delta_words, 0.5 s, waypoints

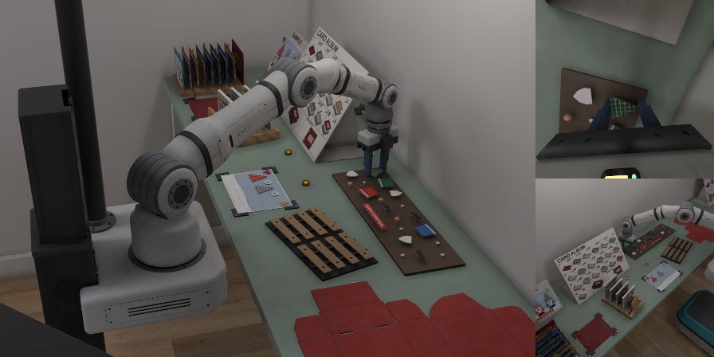R 302 1010 1880, 1 100 0, 81 -1 58, 47. Base. Camera 1035, 0 48 87, 100 0 0

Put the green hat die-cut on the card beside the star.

R left 5 up 15 near 2 tipaway 0 close 2
